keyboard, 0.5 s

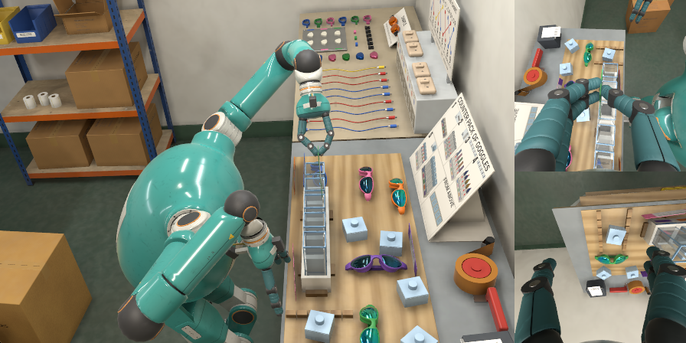R -49 953 835, 25 97 -2, 9 0 100, 126, tips 0 -75 146, 12 74 147, -12 74 147. L 72 845 1183, 4 75 -66, -100 8 4, 0, tips 0 8 145, 12 -6 146, -12 -6 146. Base. Camera 1220, -6 60 79, 99 11 0

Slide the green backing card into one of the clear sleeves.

L> a8 f5 s3
